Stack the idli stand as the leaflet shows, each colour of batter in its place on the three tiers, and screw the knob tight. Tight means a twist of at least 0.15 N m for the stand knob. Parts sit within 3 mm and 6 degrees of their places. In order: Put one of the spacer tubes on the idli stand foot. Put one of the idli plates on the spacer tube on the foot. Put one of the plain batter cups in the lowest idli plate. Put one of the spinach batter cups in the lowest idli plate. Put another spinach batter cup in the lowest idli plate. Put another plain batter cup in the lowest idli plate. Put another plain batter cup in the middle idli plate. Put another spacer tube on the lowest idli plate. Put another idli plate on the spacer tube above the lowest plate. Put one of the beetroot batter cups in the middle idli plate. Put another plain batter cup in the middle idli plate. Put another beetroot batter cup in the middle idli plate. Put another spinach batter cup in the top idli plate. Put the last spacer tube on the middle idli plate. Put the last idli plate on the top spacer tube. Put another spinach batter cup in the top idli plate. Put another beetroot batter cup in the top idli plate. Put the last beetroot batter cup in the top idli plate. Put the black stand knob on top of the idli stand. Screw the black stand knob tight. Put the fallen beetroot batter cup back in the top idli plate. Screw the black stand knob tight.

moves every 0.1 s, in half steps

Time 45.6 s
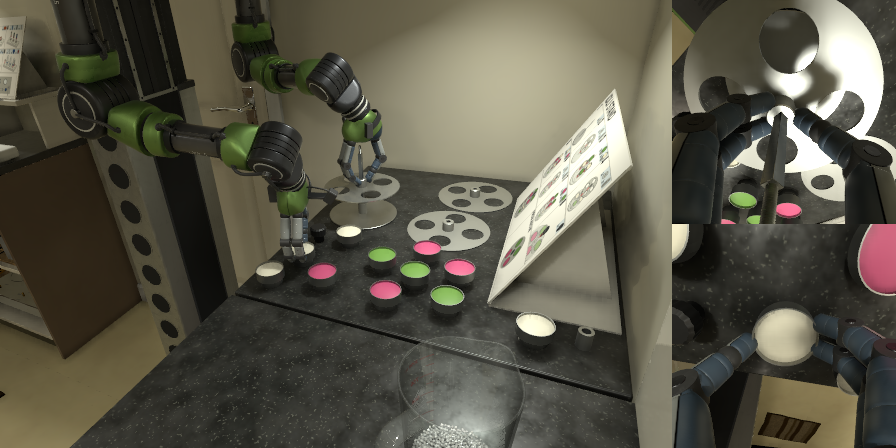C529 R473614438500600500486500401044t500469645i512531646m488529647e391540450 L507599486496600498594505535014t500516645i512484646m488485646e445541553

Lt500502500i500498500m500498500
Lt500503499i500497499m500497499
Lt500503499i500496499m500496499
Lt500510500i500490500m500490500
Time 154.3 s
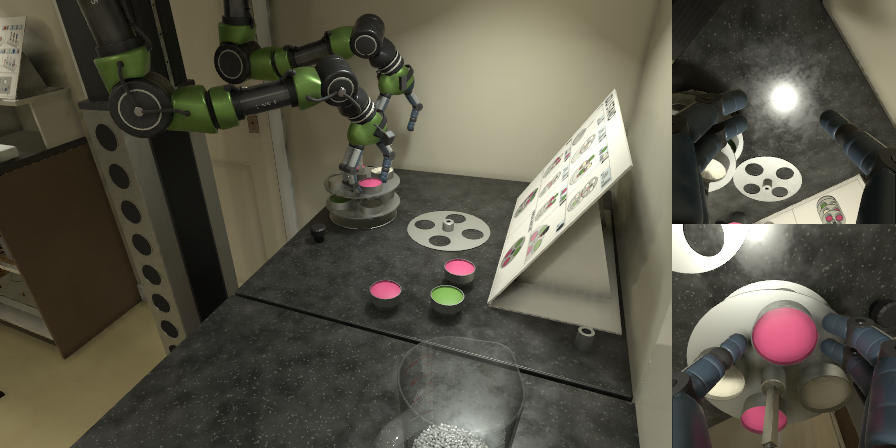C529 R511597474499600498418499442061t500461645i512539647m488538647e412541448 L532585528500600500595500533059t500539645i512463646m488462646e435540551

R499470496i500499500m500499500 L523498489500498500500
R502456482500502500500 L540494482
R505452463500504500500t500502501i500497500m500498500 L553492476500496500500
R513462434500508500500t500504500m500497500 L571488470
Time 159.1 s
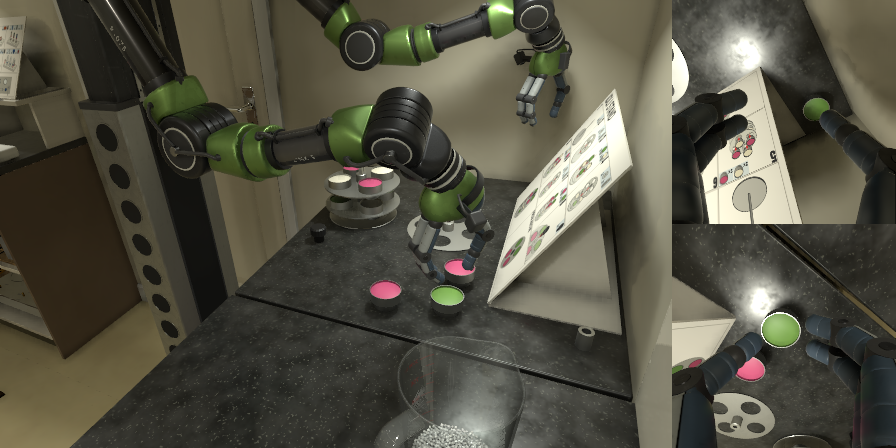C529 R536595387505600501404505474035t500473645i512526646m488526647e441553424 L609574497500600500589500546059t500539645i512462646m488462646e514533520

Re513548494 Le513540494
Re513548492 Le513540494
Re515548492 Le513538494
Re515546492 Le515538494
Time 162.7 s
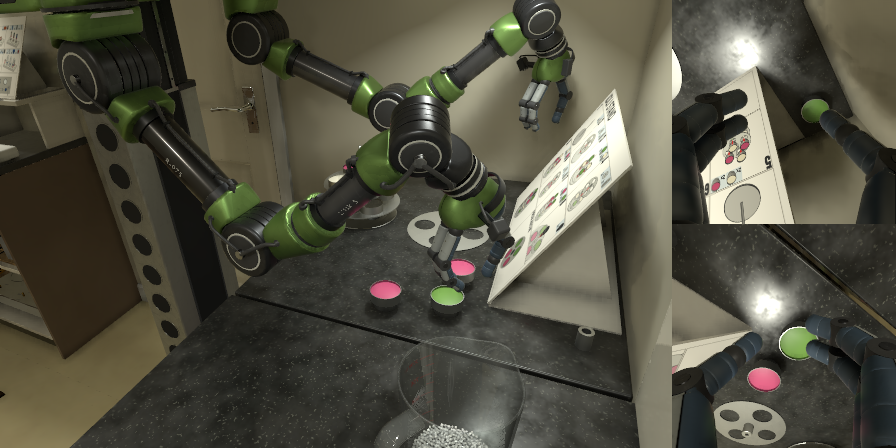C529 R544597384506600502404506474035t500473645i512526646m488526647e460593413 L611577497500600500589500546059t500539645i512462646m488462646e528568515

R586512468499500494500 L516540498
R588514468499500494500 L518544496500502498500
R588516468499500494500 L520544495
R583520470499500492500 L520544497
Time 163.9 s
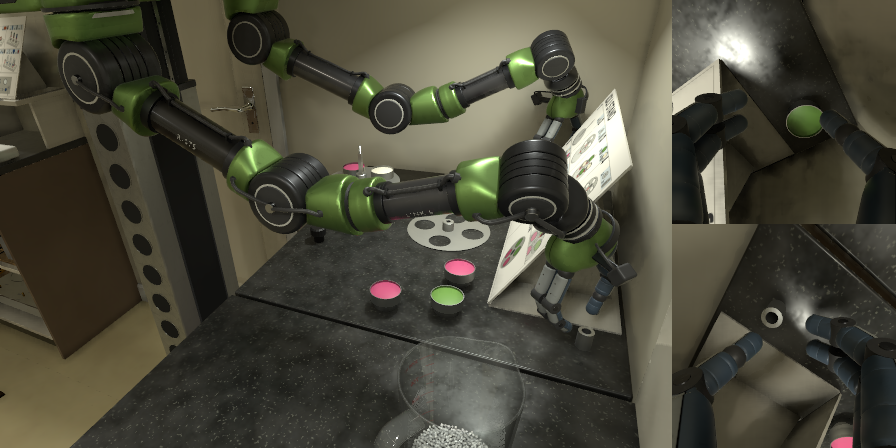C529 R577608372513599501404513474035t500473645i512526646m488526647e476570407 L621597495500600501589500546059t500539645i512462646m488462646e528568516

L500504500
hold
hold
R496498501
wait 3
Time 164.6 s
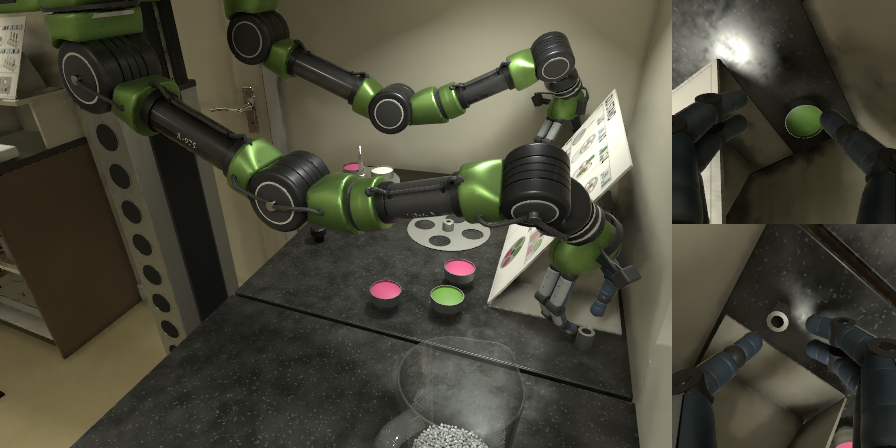C529 R578608372514599501404514474035t500473645i512526646m488526647e477569407 L621597495500600501589500546059t500539645i512462646m488462646e528568516

R494498501
hold
hold
hold
R498500502 L504508499500502500500
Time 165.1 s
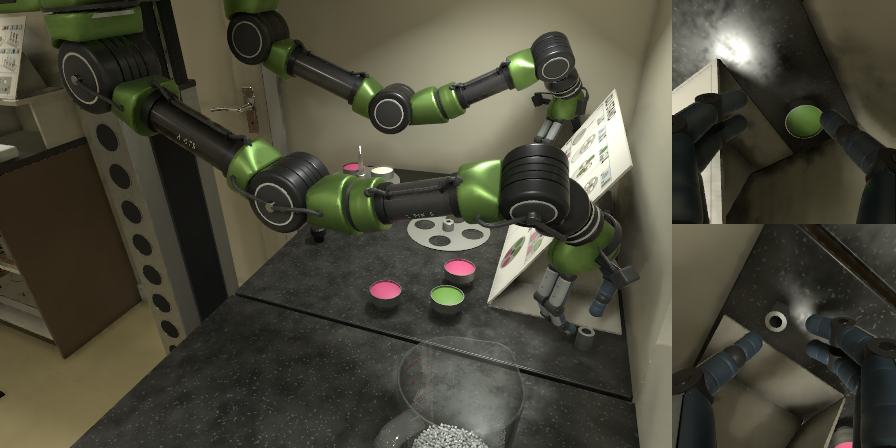C529 R577608372514599501404514474035t500473645i512526646m488526647e476569407 L621597495500600501589500546059t500539645i512462646m488462646e528568516

R502504502 L510518501
R504506499 L518526502
R504508499 L520530501500502498500
R504508499 L522528497
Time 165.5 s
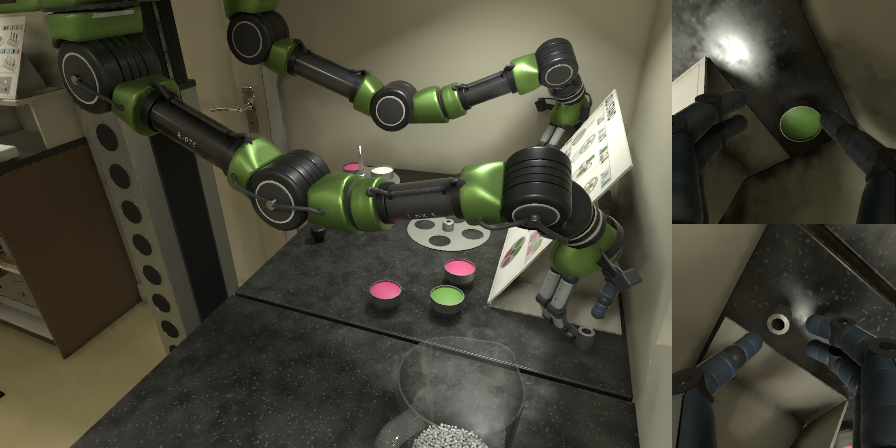C529 R578609372514599501404514474035t500473645i512526646m488526647e477568407 L624601495500600501590500545059t500539645i512462646m488462646e529567516

R504508499 L520526495497500496500
R506508499 L517522494495500495500
R506508499 L515520492493498493500
R504508499 L515516492493498493500
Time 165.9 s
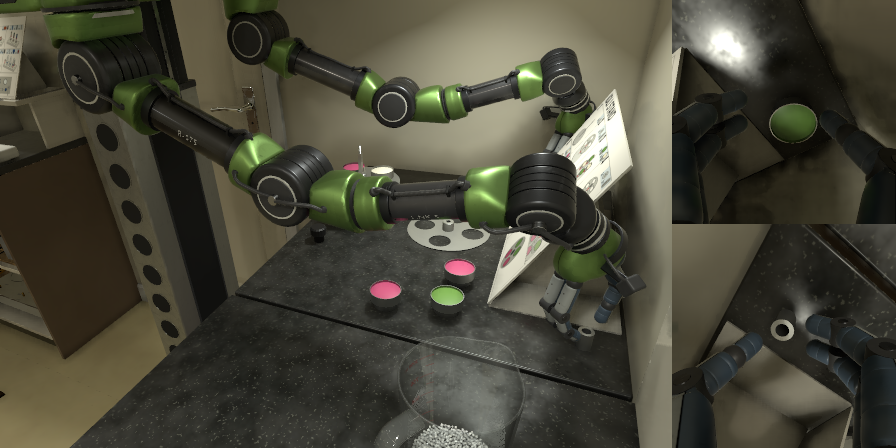C529 R580611372514599501404514474035t500473645i512526646m488526647e478566407 L627605494502600499590499545059t500539645i512462646m488462646e530565516

R500508500 L515514492495498493500
R498508500 L513512490495498495500
R498508500 L512508486493498495500
R498508502 L512506484493498495500
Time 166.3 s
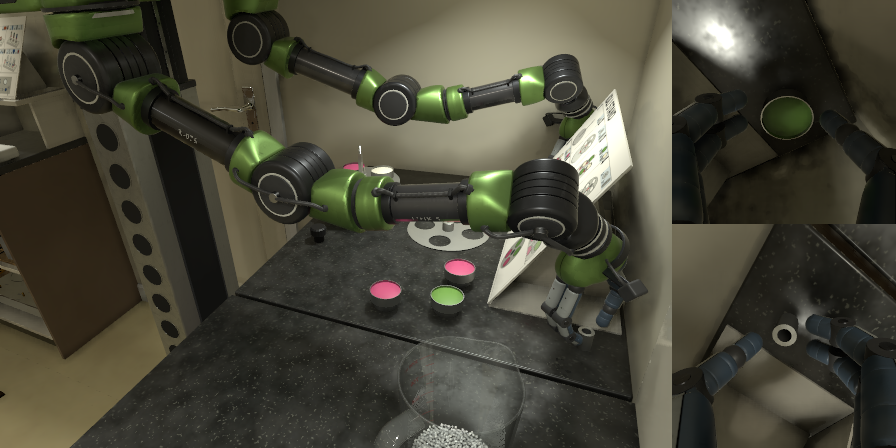C529 R580613371514599501404514474035t500473645i512526646m488526647e478565406 L631608492505600496589497546059t500539645i512462646m488462646e531563516

R498508502 L512508484493498495500
R498508502 L509514489494498497500
R498508500 L507518493
R498508500 L503520495
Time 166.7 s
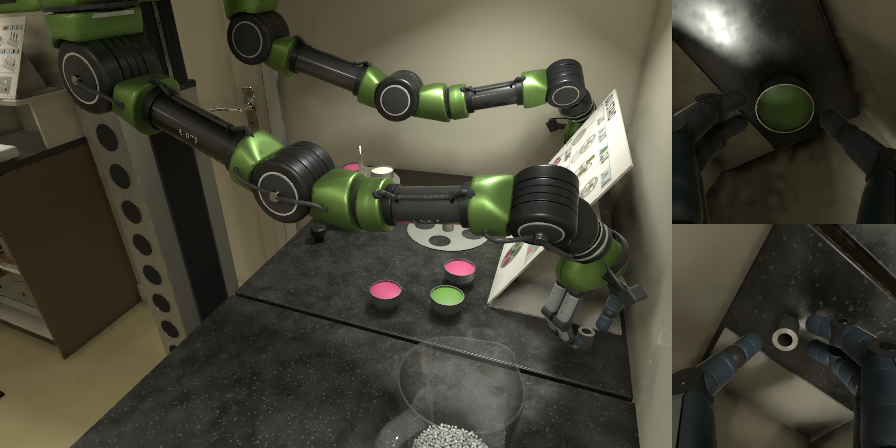C529 R581615371514599501404514474035t500473645i512526646m488526647e478565406 L633610490507599493588497547059t500539645i512462646m488462646e532561515

R498506500 L502520498
L498516500
hold
hold
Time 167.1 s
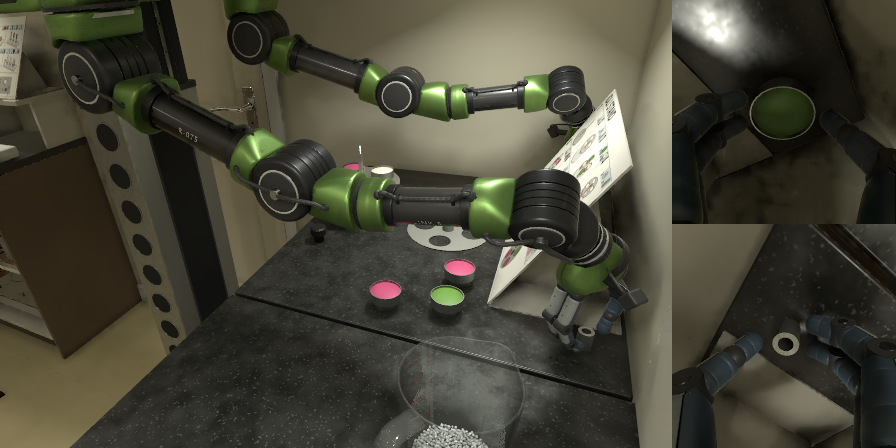C529 R581616371514599501404514474035t500473645i512526646m488526647e479564406 L634613489507599492588498547059t500539645i512462646m488462646e532559515

hold
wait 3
L494496503
L492496503
R494498503
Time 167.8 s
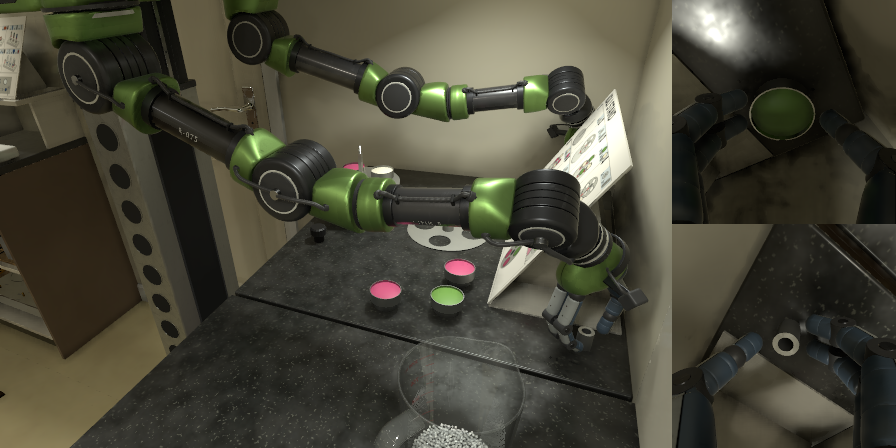C529 R581616371514599501404514474035t500473645i512526646m488526647e479564406 L634613489507599492588497547059t500539645i512462646m488462646e532559515

hold
hold
hold
Rt500504500i500496500m500496500 Lt500496500i500504500m500504500
Rm500495500 Li500505500m500505500
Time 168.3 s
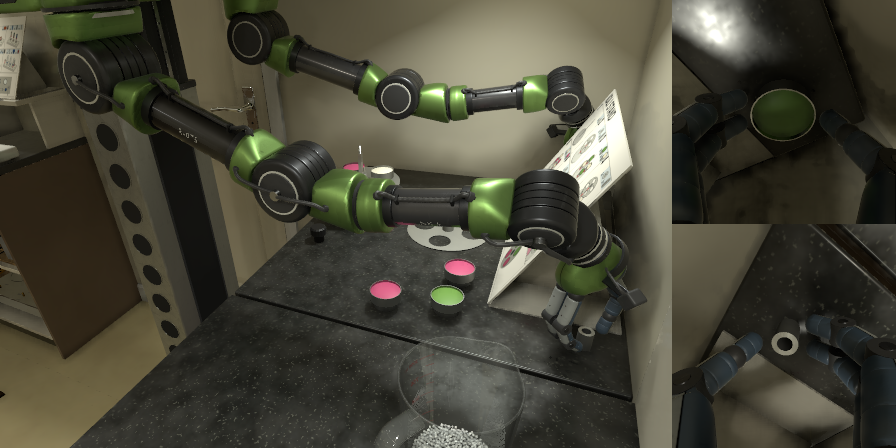C529 R581616371514599501404514474034t500474645i512525646m488525647e478564406 L633613489507599492588497547058t500538645i512463646m488463646e532560515

Rt500504500i500496500m500495500 Lt500495500
Rt500504500i500496500m500495500 Lt500496500i500505500m500505500
Rt500504500i500496500m500495500 Lt500496500i500505500m500505500
Rt500504500i500496500m500495500 Lt500496500m500505500
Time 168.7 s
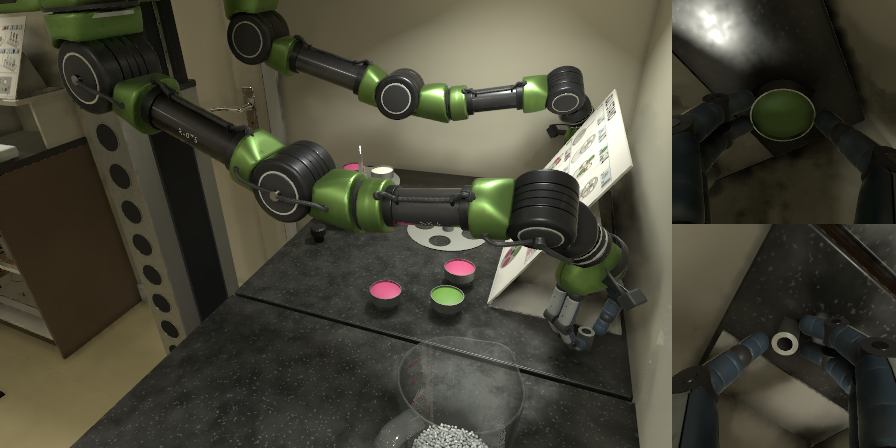C529 R581616371514599501404514474023t500479645i512520646m488519647e478564406 L633613489507599492588497547048t500533645i512468646m488468646e532560515

Rt500504500i500496500m500495500 Lt500499500i500501500m500501500
Rt500504500i500496500m500495500 Lt500494499i500504499m500504499
Rt500504500i500496500m500495500 Lt500490498i500507499m500507499
Rt500504500i500496500m500495500 Lt500488497i500509498m500509498
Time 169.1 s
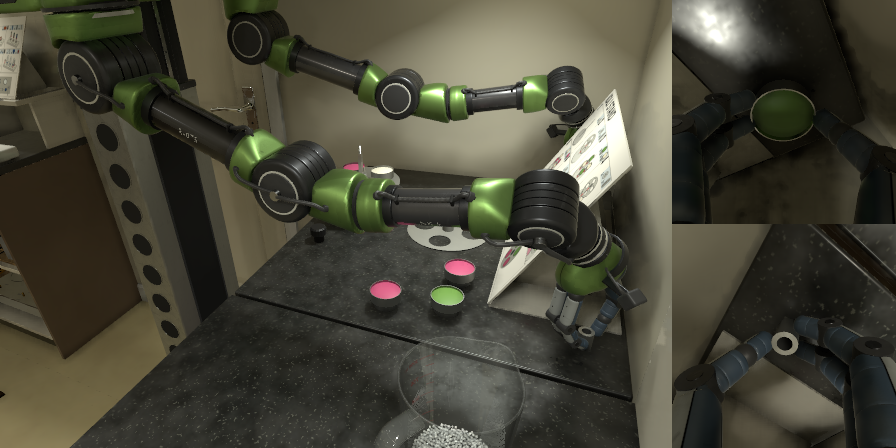C529 R581616371514599501404514474015t500483645i512516646m488514647e478564406 L633613489507599492588497547046t500532645i512469646m488469646e532560515

Rt500499500i500495500m500500499 Lt500488497i500510498m500510498
Rt500503499i500498500m500497499
Rt500508497i500496498m500494497 Lt500489498
Rt500512495i500495497m500491497
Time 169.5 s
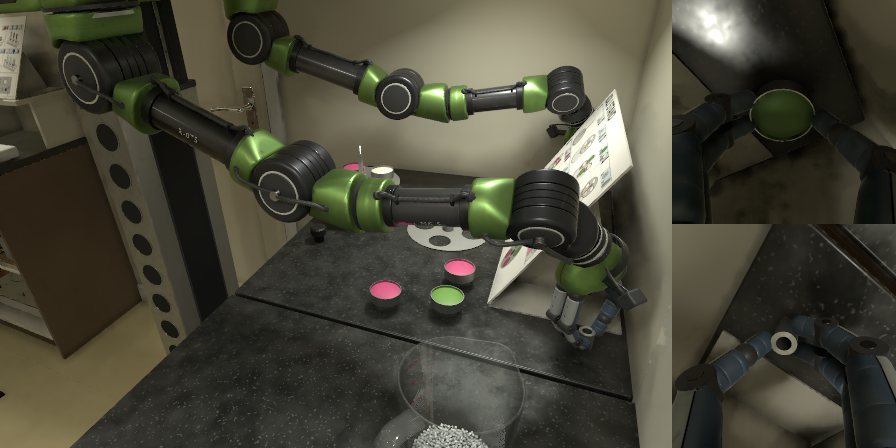C529 R581616371514599501404514474013t500484645i512514647m488513647e478564406 L633613489507599492588497547045t500531645i512469646m488469646e532560515

Rt500509497m500493498
Ri500494498
Rt500507498m500492498
R494494501m500492497 L496492503
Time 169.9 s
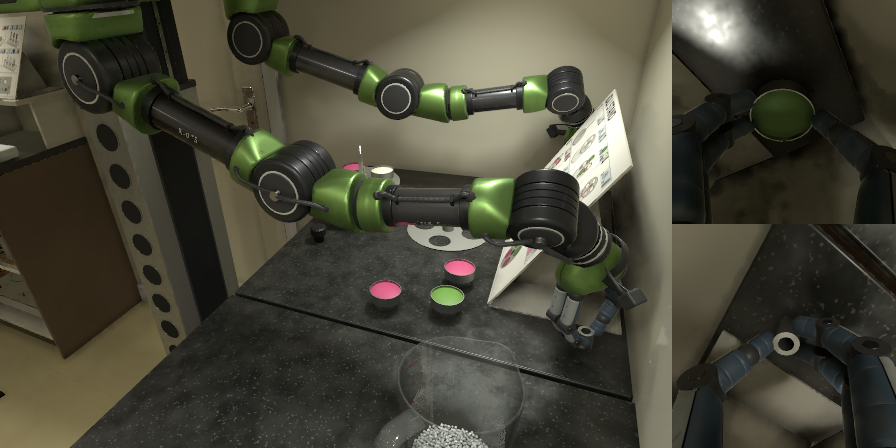C529 R581616371514599501404514474012t500485645i512515646m488513647e478564406 L633613489507599492588497547045t500531645i512469646m488469646e532560515

R492488501 L496482503
R488480502 L493474505
R486472502 L487470508502500500500
R480468503 L481474511504502501500
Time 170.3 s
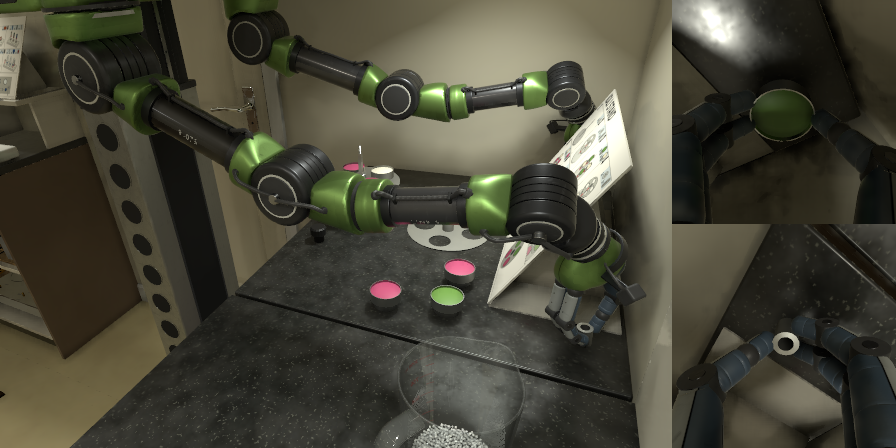C529 R580613371514599500404514474012t500485645i512514646m488513647e478566407 L633611490507599492588497547045t500531645i512469646m488469646e532561516

R474464504500500502500 L480478513506502501500
R464464505 L478482513506502503500
R455464508501500504500t500508497i500493498 L476484515507502505500
R445468512m500492497 L476482515507502505500
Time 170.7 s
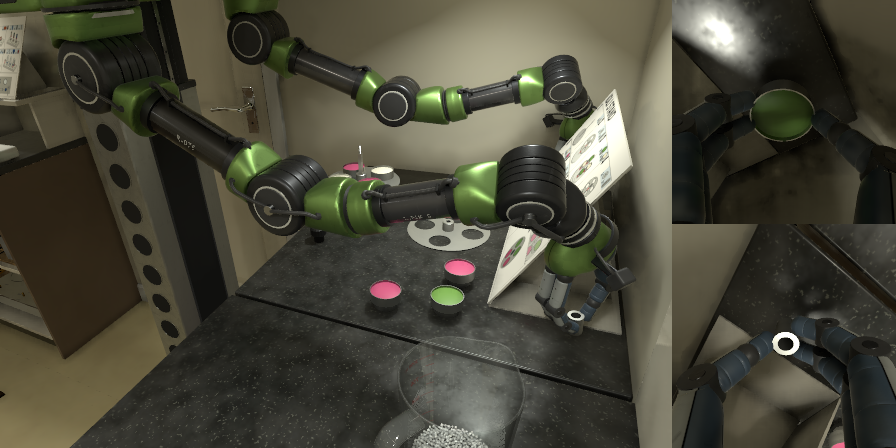C529 R575608372513599500404513474012t500485645i512514646m488513647e475571407 L630608492506600496589497546045t500531645i512469646m488469646e530564516

R441468512501500504500t500509496i500492497 L476480515507502507500
R437468513501498504500t500511496m500490497 L476478515507502507500
R435468515501498506500i500491496m500490496 L476472513507502507500
R434468517501496506500t500510496 L473466512
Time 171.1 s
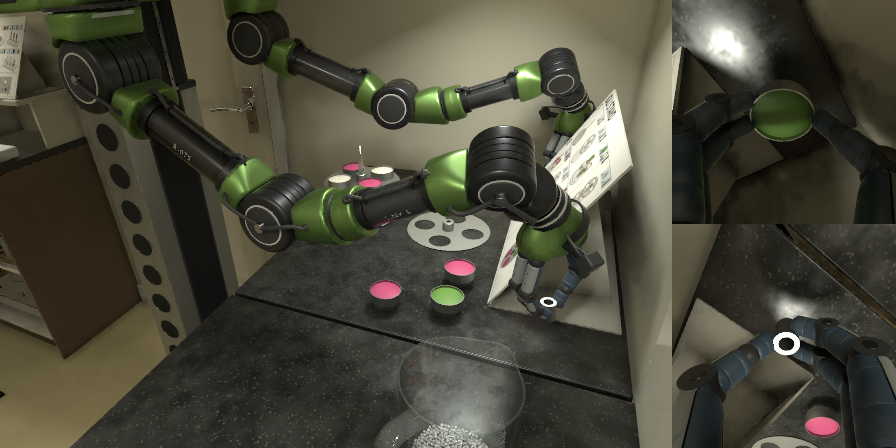C529 R566603374512599501404511474011t500486645i512514646m488513647e470579408 L626604494502600500590499545045t500531645i512469646m488469646e530566516

R432470519501496506500 L469460508503500504500
R431472524501494504500 L465454509
R433474529501492504500 L463444507498498500500
R436476533501490504500 L461438507
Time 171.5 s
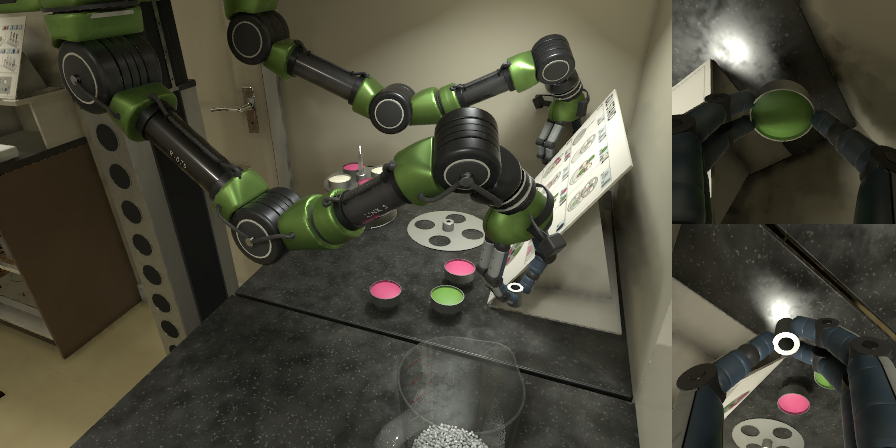C529 R555598378509600501405509471011t500485645i512514646m488512647e466585410 L622597496501600500589499545045t500531645i512469646m488469646e528569516

R438476533501490504500 L459430508496498499500
R440480533501490506500 L457426510
R446480530501492504500 L457424510496500499500
R451482527501492504500 L459428508496500499500
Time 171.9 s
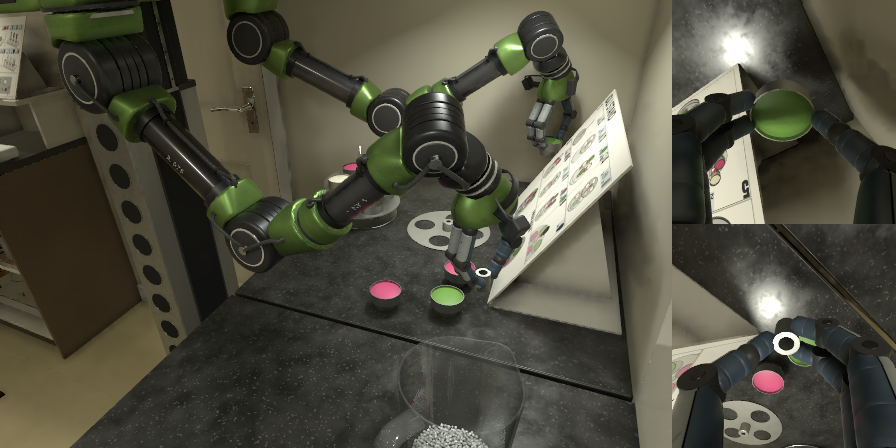C529 R545595383507600501406507466010t500486645i512514646m488512646e462590411 L615586497502600498589499545045t500531645i512469646m488469646e527571517

R459484522501494504500 L462434505496500499500
R464488517 L468444502
R471490512500496502500 L476456499498498498500
R479492509 L482470500
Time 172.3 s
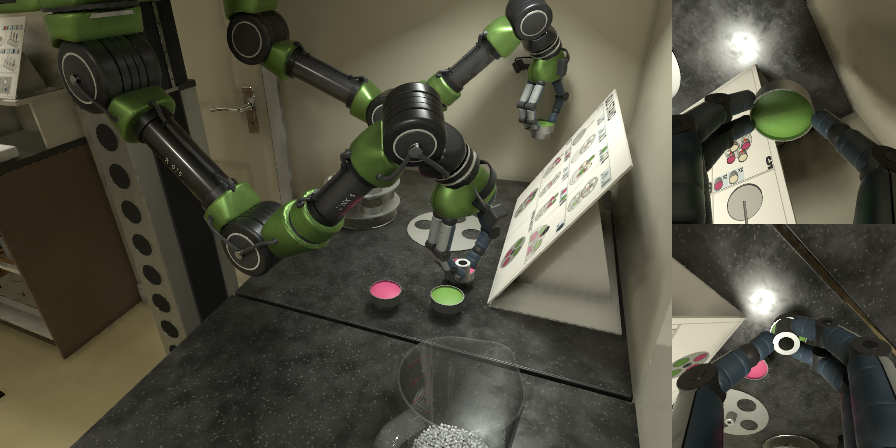C529 R539593386506600501407506463010t500486645i512514646m488512646e460592412 L610576497503600496589499546045t500531645i512469646m488469646e527571516

hold
L494492501
R498500502500500502500
R498500500
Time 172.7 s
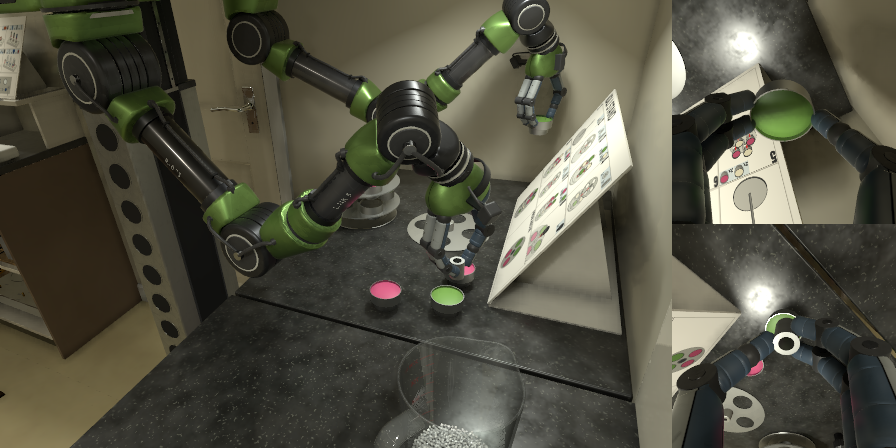C529 R538593386506600502408506462010t500486645i512514646m488512646e460592412 L609575497503600496589499546045t500531645i512469646m488469646e527571516

hold
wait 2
L498498500
L500498500
hold
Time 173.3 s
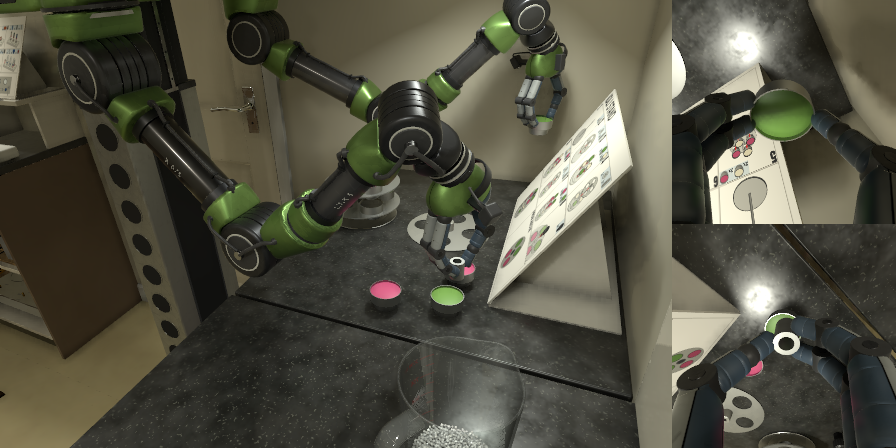C529 R538593386505600502408505462010t500486645i512514646m488512646e460592412 L609575497503600496589499546045t500531645i512469646m488469646e527571516

hold
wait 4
L498500500
Re498494502 Le498494500
Re495490505 Le496490501
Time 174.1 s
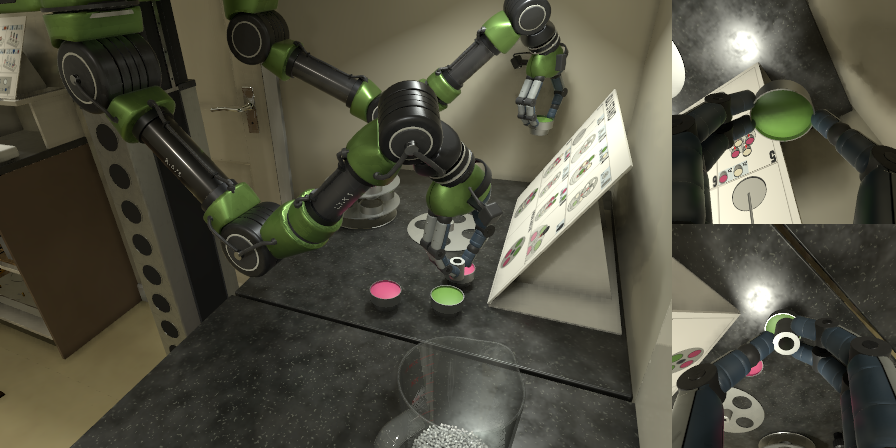C529 R538593386505600502408505462010t500486645i512514646m488512646e460592412 L609575497503600496589499546045t500531645i512469646m488469646e527571516

Re493488505 Le494488503
R498500502e491486505 Le494486503
Re491484507 Le494486503
Re489482508 Le492484503
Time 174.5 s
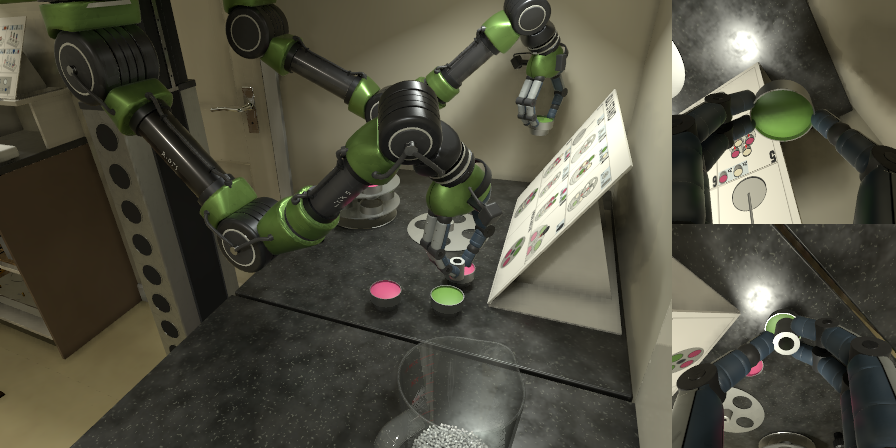C529 R538593387505600502407505462010t500486645i512514646m488512646e459590413 L609575497503600496589499546045t500531645i512469646m488469646e526569517

Re487480508 Le490482503
Re487476508 Le490480503
Re485474508 Le488478504
Re485472508 Le489476506
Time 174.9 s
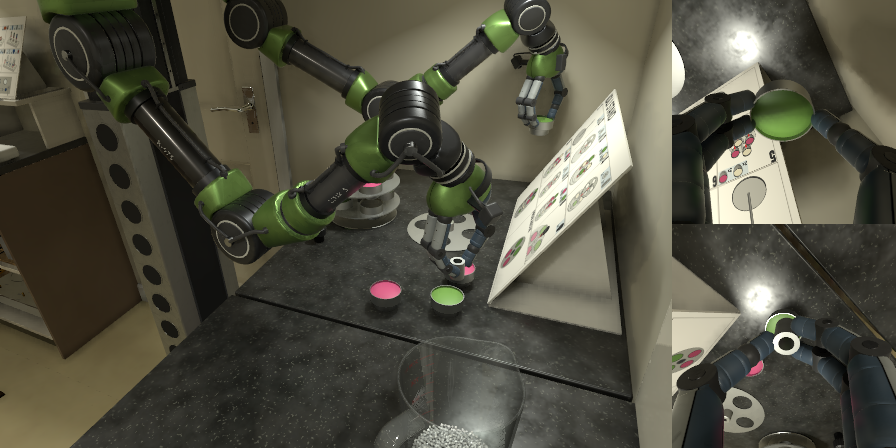C529 R538593387505600502408505462010t500486645i512514646m488512646e456586415 L609575497503600496589499546045t500531645i512469646m488469646e524566517

Re483470510 Le487474506
Re483466510 Le487472506
R498500500e483464510 Le487470506
Re483464510 Le487468506
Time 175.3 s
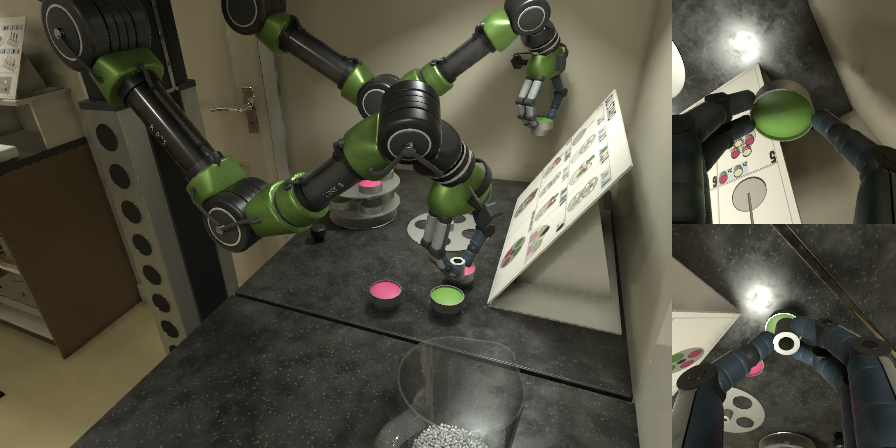C529 R538593387505600502407505462010t500486645i512514646m488512646e453581416 L609575497503600496589499546045t500531645i512469646m488469646e521562518

Re483462510 Le487468506
Re483462510 Le487466506
Re485460510 Le487466506
Re485460508 Le487464506
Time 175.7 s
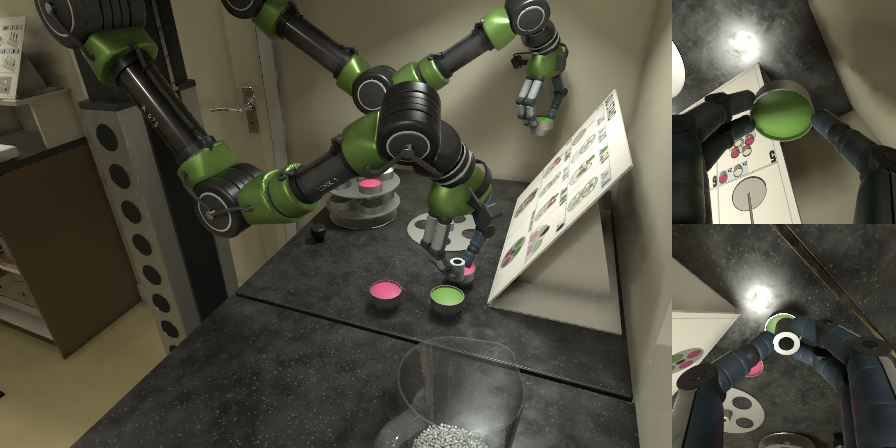C529 R538593386505600502408505462010t500486645i512514646m488512646e451575418 L609575497503600496589499546045t500531645i512469646m488469646e519557519

R498498500500500498500e485458508 Le487464506
Re485458508 Le489462506
Rt500509497i500490496e487456508 Le488462504
Re489456508 Le488460504
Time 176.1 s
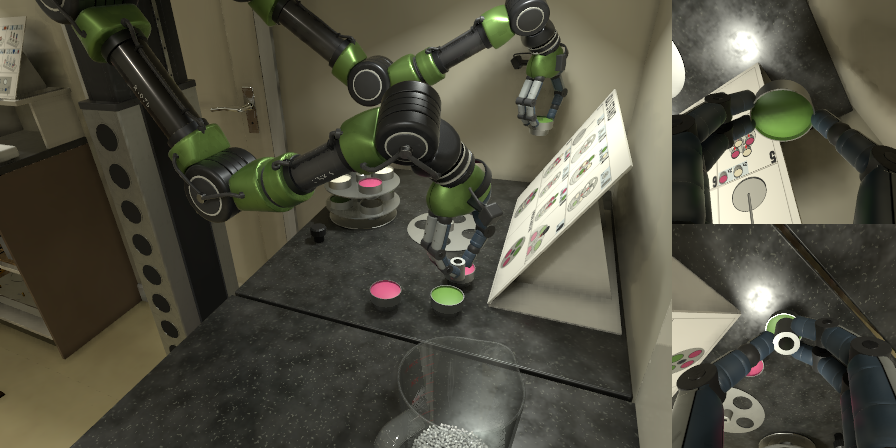C529 R538593386505600502408506462010t500486645i512514646m488512646e448569419 L609575497503600496589499546045t500531645i512469646m488469646e516552520

Re491454507 Le490460503
Re491454505 Le490458503
Re493452505 Le490458503
Re493452505 Le490456503
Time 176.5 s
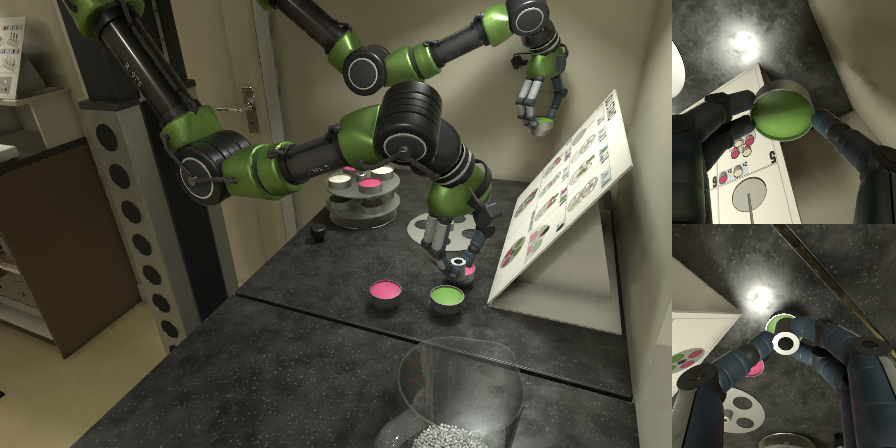C529 R538593386505600502408506462010t500485645i512514646m488512646e446561421 L609575497503600496589499546045t500531645i512469646m488469646e514545521

Re493450505 Le492456503
Re495450505 Le492454503
Re494448503 Le492454503
Re496448503 Le494452503
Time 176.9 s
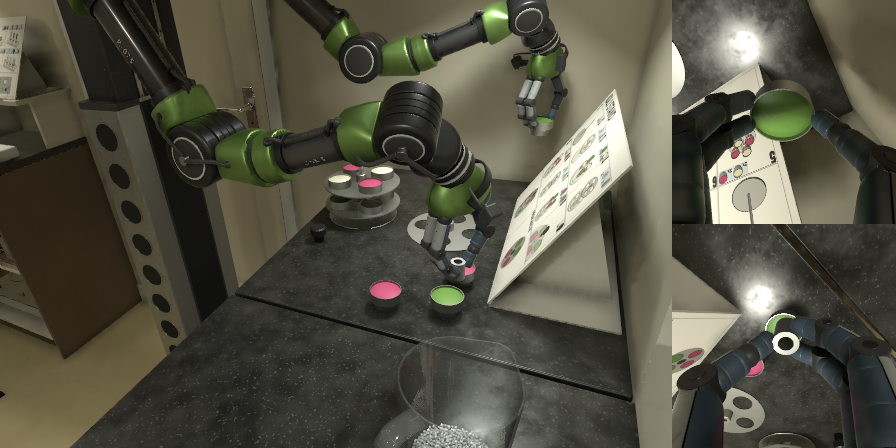C529 R538593386505600502408506462010t500485645i512514646m488512646e444554421 L609575497503600496589499546045t500531645i512469646m488469646e513539521

Re496448503 Le494452503
Re498448502 Le496450503
Re500446502 Le496450501
Re500446500 Le498448500
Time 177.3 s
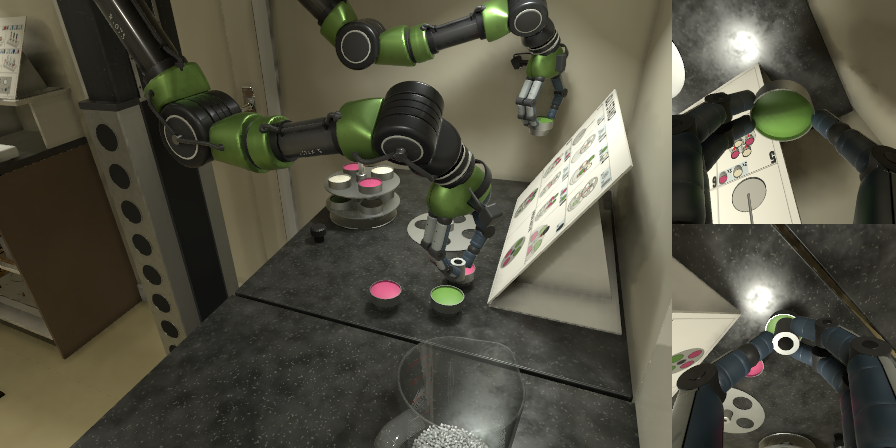C529 R538593386505600502408506462010t500485645i512514646m488512646e443545422 L609575497503600496589499546045t500531645i512469646m488469646e511531522

Re502446500 Le498448500
R496496503e502446500 Le500448500
Re504452499 Le502452500
Re506458497 Le502458500
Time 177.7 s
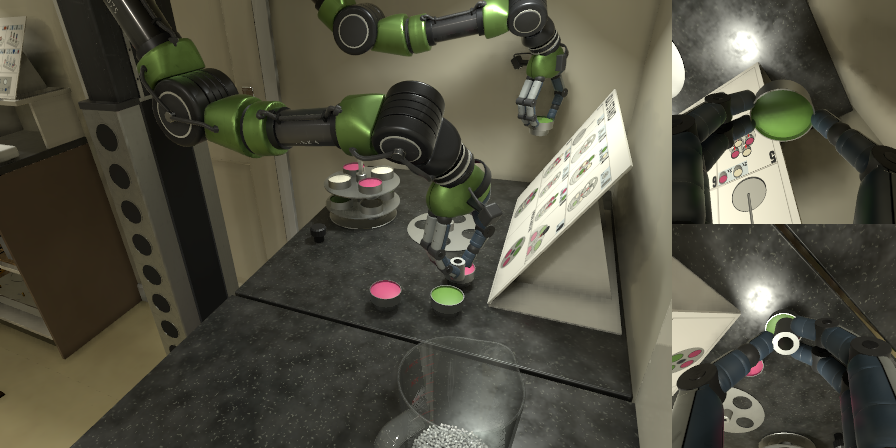C529 R538593387505600502408506462010t500485645i512514646m488512646e443537422 L609575497503600496589499546045t500531645i512469646m488469646e511523522

Re506464497 L496496503e504464499
R498496500e508468497 Le504468499
Re508470497 Le504470499
hold
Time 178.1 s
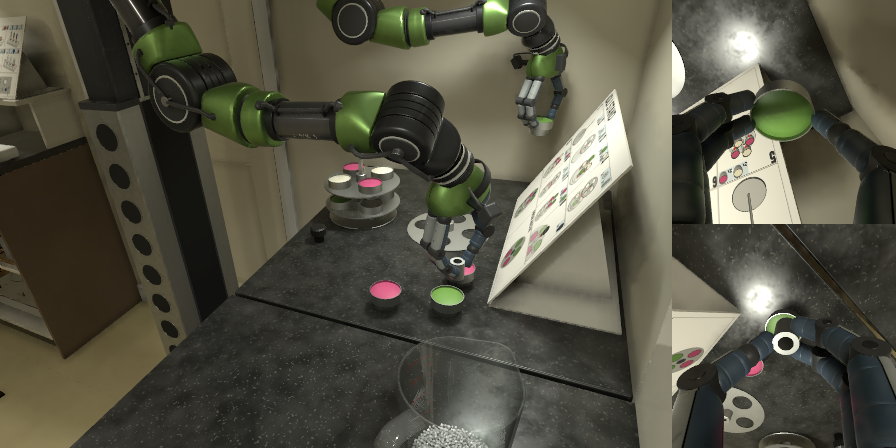C529 R538593387505600502408506462010t500485645i512514646m488512646e443532422 L609575497503600496589499546045t500531645i512469646m488469646e510518522

Re508478497 Le506478497
hold
hold
hold
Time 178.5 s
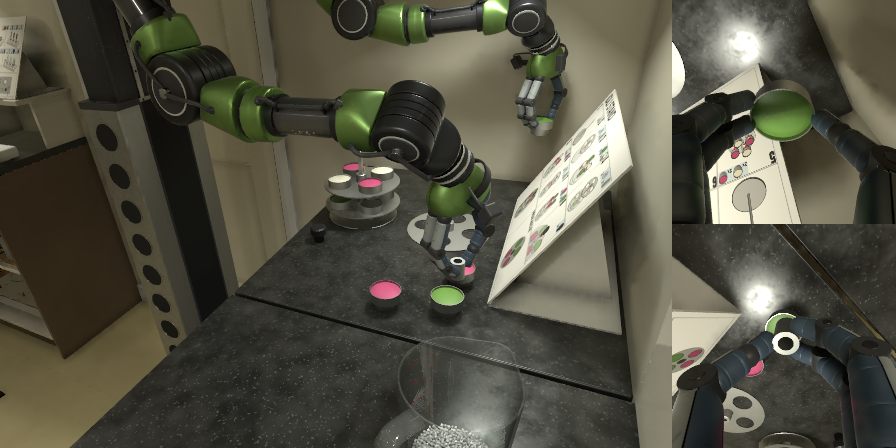C529 R538593387505600502408506462010t500485645i512514646m488512646e443530422 L609575497503600496589499546045t500531645i512469646m488469646e510516522

Rm500492497
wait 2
R493492511500498500500 L490496503
R489488526500494500500 L483496506500502500500
R482480547500490500500 L471496510
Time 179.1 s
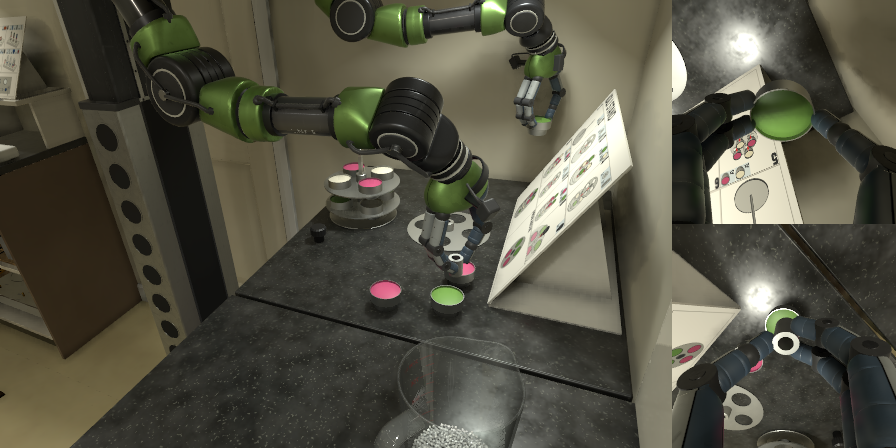C529 R537592389505600502408506461010t500485645i512514646m488512646e442530423 L608575498503600496589499546045t500531645i512469646m488469646e509517523

R477474566500488500500 L462496515
R471470583500484500500 L450498521498502500500
R468468591500482502500 L441500526
R465464600500480502500 L436500531498504500500
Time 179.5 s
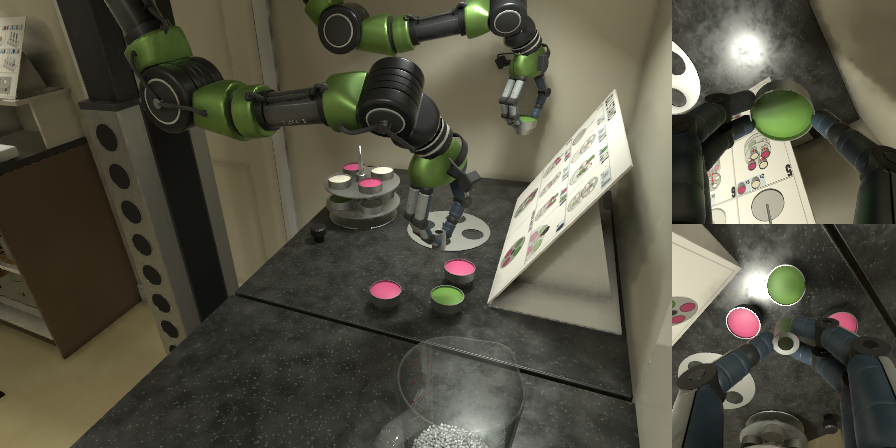C529 R533587402505600502412505453010t500485645i512514646m488512646e436534429 L600575501503600495589499545045t500531645i512469646m488469646e502524526

R466460602500478502500 L434500533
R464458604500478502500 L430500534500504498500
R464456606500478502500 L426502532
R463460610500478502500 L425500530500504500500
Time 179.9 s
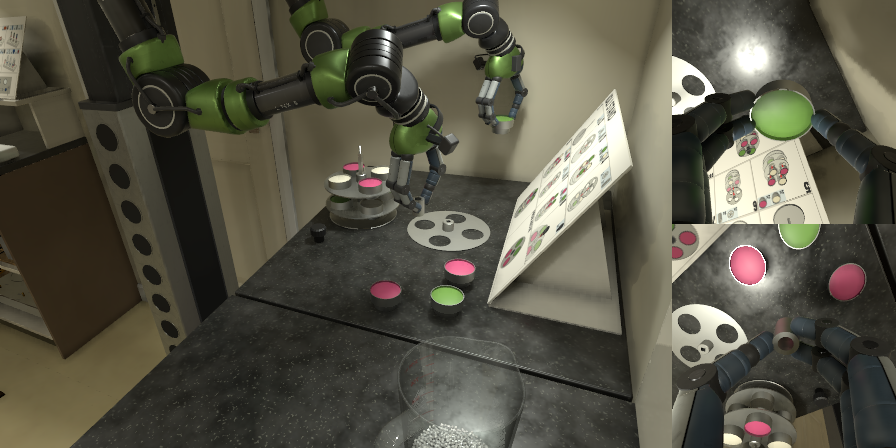C529 R527580419504600502419504442010t500485645i512514646m488511646e430538436 L589575506504600495590499543045t500531645i512469646m488469646e491531530

R463462612502478500500 L425498528498504500500
R459462611502478500500 L427498526
R456462609502478502500 L425500527
R458464605500478502500 L425498528500504500500
